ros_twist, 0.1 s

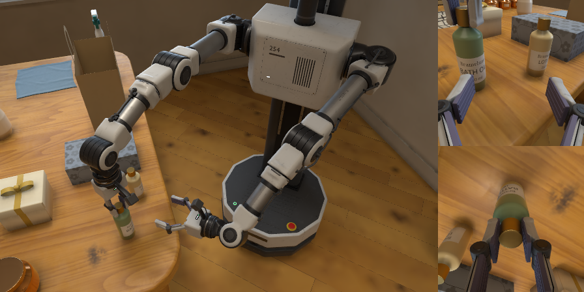R 757 -276 141, 0 0 -100, 98 -21 0, 24. L 681 -174 90, 3 -100 -9, -100 -4 0, 80. Camera 1113 210 919, -64 -31 -71, -44 90 1

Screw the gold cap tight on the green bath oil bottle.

right_twist: {linear: {x: 0.000, y: 0.000, z: 0.000}, angular: {x: 0.00, y: 0.00, z: 0.00}}
right_gripper: {position: 0.015}
left_twist: {linear: {x: 0.000, y: 0.000, z: 0.000}, angular: {x: 0.00, y: 0.00, z: 0.00}}
left_gripper: {position: 0.080}
